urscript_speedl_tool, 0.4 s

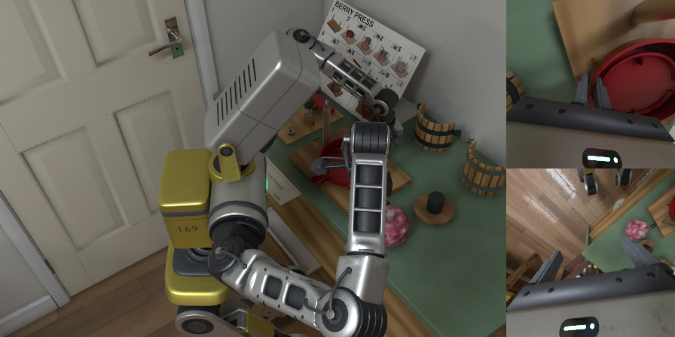R 139 827 643, 0 100 0, 1 0 100, 110. L 275 1154 1126, 0 100 0, -99 0 -14, 12. Base. Camera 1198, -7 72 69, 100 9 0

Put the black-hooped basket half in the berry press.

speedl(in_tool([0.000, 0.000, 0.000, 0.00, 0.00, 0.00]), a=5) # right
rq_move(0) # right
speedl(in_tool([0.002, 0.000, -0.020, 0.00, 0.00, 0.00]), a=5) # left
rq_move(227) # left
set_base([0.000, 0.000, 0.000])
